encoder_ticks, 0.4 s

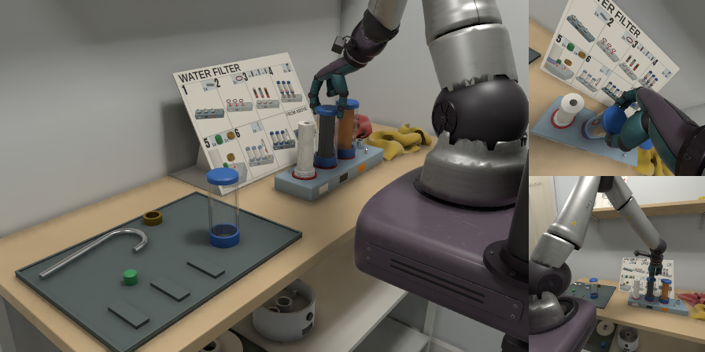R joints 32 30 -15 102 62 33 -87, 484 -298 177, 0 0 -100, 99 -10 0, 48, tips 13 14 124, 24 77 125, 6 77 125, -10 40 59, -21 40 53. Torso joints 755. Base. Camera -124 648 484, 60 -70 -39, -76 -65 0
2412,2387,1873,3214,2758,2425,1054,48,13,14,124,24,77,125,6,77,125,-10,40,59,-21,40,53,755,0,0,2048

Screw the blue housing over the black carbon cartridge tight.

2032,2419,1545,3282,2663,2223,1671,33,18,50,114,22,59,121,6,60,120,-11,42,57,-21,42,50,754,0,0,2048
